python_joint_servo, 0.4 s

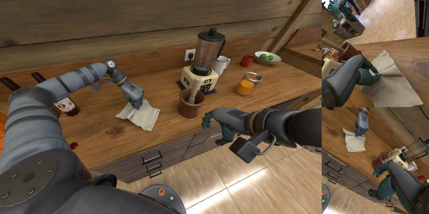R joints 91 51 -73 136 -101 74 -137, 345 -50 163, 0 0 -100, 71 70 0, 44, tips 15 17 124, 24 76 126, 6 76 125, -10 40 66, -21 39 60. L joints 77 73 -80 86 122 -81 -82, 397 304 63, 0 1 -100, 0 100 1, 0, tips 15 -40 125, 16 -55 126, 7 -44 63, -10 -42 57, -22 -41 52. Torso joints 731. Camera 125 34 489, 59 28 -76, 43 -90 0
right.servo_j([1.590, 0.891, -1.267, 2.382, -1.767, 1.292, -2.389])
right.gripper.move(0.044)
right.move_thumb(0.015, 0.017, 0.124)
right.move_index(0.024, 0.076, 0.126)
right.move_middle(0.006, 0.076, 0.125)
right.move_ring(-0.010, 0.040, 0.066)
right.move_little(-0.021, 0.039, 0.060)
left.servo_j([1.344, 1.282, -1.391, 1.493, 2.135, -1.411, -1.432])
left.gripper.move(0.000)
left.move_thumb(0.015, -0.040, 0.125)
left.move_index(0.016, -0.055, 0.126)
left.move_middle(0.007, -0.044, 0.063)
left.move_ring(-0.010, -0.042, 0.057)
left.move_little(-0.022, -0.041, 0.052)
torso.move(0.731)

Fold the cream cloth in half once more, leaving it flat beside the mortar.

right.move_ring(-0.010, 0.040, 0.065)
left.servo_j([1.445, 1.275, -1.312, 1.459, 2.153, -1.572, -1.352])
left.move_thumb(0.016, -0.055, 0.120)
left.move_index(0.019, -0.040, 0.120)
left.move_middle(0.007, -0.045, 0.063)
left.move_ring(-0.011, -0.042, 0.056)
left.move_little(-0.021, -0.042, 0.051)
